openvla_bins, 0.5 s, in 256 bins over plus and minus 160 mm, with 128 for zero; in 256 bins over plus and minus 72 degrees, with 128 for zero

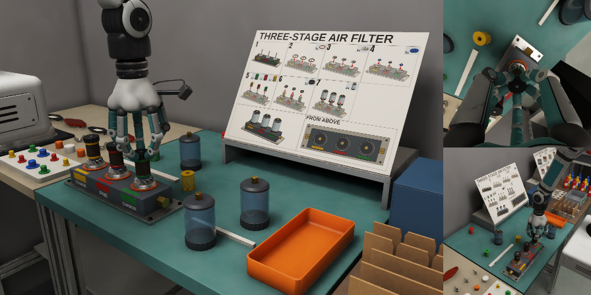R -163 6 786, 3 94 33, -85 20 -48, 30, tips 0 -23 146, 22 -7 146, 14 19 146, -14 19 147, -22 -7 147. Base. Camera 391, -3 -94 -33

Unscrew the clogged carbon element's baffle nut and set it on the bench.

128 128 127 129 133 130 53 128 116 134 143 123 136 138 142 137 119 142 136 112 123 136 128 128 128
